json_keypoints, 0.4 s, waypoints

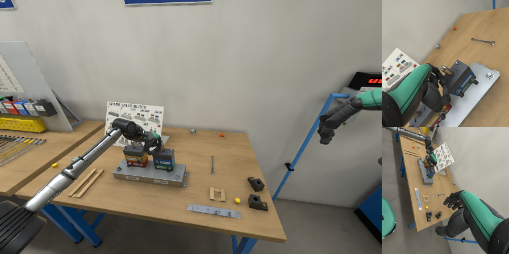R 269 -331 445, -1 0 -100, 87 50 -1, 62, tips 15 8 124, 21 85 125, 4 85 125, -13 85 122, -28 88 109. L 620 104 161, -1 0 -100, -83 56 1, 2, tips 17 -35 106, 18 -59 108, 6 -45 63, -10 -43 56, -22 -42 51. Base. Camera 115 -10 602, 85 -10 -52, -11 -99 1
{"right": {"points": [270.5, -331.1, 564.6, 234.0, -351.3, 444.8, 304.8, -310.4, 444.3], "thumb": [14.8, 8.3, 124.5], "index": [21.4, 85.0, 125.4], "middle": [4.0, 85.1, 125.2], "ring": [-12.5, 85.4, 121.7], "little": [-27.9, 87.7, 109.4]}, "left": {"points": [621.6, 103.9, 281.1, 611.0, 109.6, 161.2, 628.8, 97.6, 161.0], "thumb": [17.2, -35.3, 105.8], "index": [18.3, -58.8, 108.2], "middle": [6.2, -44.8, 62.8], "ring": [-10.4, -43.0, 55.7], "little": [-21.8, -41.5, 50.8]}, "base": [0.0, 0.0, 0.000]}

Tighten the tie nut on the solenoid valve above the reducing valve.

{"right": {"points": [269.9, -331.0, 564.9, 233.3, -351.3, 445.2, 304.4, -310.2, 444.6], "thumb": [14.7, 8.4, 124.5], "index": [21.4, 85.3, 125.4], "middle": [4.0, 85.3, 125.2], "ring": [-12.5, 85.6, 121.7]}, "left": {"points": [618.8, 105.2, 280.9, 603.1, 100.1, 161.1, 632.2, 108.9, 160.8], "thumb": [17.2, -29.6, 106.3], "index": [17.1, -65.7, 107.2], "middle": [6.3, -43.8, 70.9], "ring": [-10.4, -41.0, 61.7], "little": [-21.3, -40.0, 55.8]}, "base": [-0.1, -0.2, 0.001]}
